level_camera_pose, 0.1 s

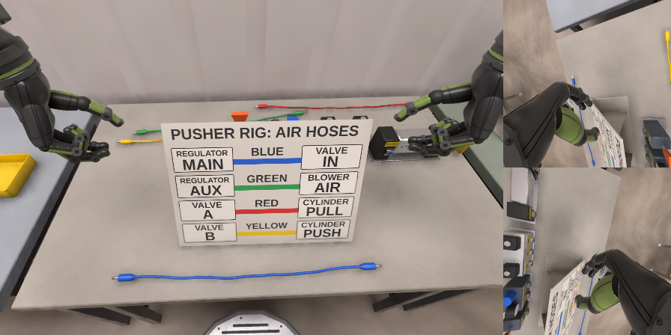R 277 303 315, -68 70 22, 60 70 -39, 43, tips 15 17 124, 24 74 126, 6 76 125, -10 40 66, -21 39 60. L -251 309 306, 66 71 25, 58 -70 43, 43, tips 15 -17 124, 24 -74 126, 6 -76 125, -10 -40 66, -21 -39 60. Base. Camera 599, 0 79 61, 100 0 0
R569576329432570522560570461043t500500500i500500500m500500500r500500500l500500500 L437577327566571525558430543043t500500500i500500500m500500500r500500500l500500500 B500500500

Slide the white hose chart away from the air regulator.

R571582328420560508556578471032t500506500i500496500m500496500r499500500 L440583326579561512555423533032t500494500i500504500m500505500
